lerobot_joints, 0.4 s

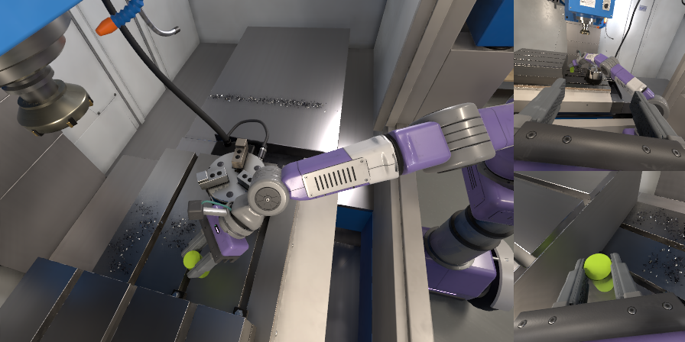R joints 39 53 -48 43 64 28 137, 463 -820 134, 53 -61 -59, -76 -65 0, 34. L joints 10 10 8 96 63 94 73, 378 64 437, -16 -98 -7, -99 16 -4, 94. Torso joints 249. Camera 567 -608 639, -55 -23 -80, -25 96 -10
{"right_j1.pos": 39.0, "right_j2.pos": 52.6, "right_j3.pos": -47.9, "right_j4.pos": 42.9, "right_j5.pos": 63.9, "right_j6.pos": 28.1, "right_j7.pos": 137.1, "right_grip.pos": 36, "left_j1.pos": 10.1, "left_j2.pos": 9.5, "left_j3.pos": 8.2, "left_j4.pos": 95.8, "left_j5.pos": 62.6, "left_j6.pos": 94.1, "left_j7.pos": 72.8, "left_grip.pos": 100, "t1.pos": 249.5}

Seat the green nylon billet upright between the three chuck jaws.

{"right_j1.pos": 38.9, "right_j2.pos": 52.3, "right_j3.pos": -48.8, "right_j4.pos": 42.0, "right_j5.pos": 63.1, "right_j6.pos": 29.1, "right_j7.pos": 138.6, "right_grip.pos": 26, "left_j1.pos": 10.1, "left_j2.pos": 9.5, "left_j3.pos": 8.2, "left_j4.pos": 95.8, "left_j5.pos": 62.6, "left_j6.pos": 94.1, "left_j7.pos": 72.8, "left_grip.pos": 100, "t1.pos": 249.4}
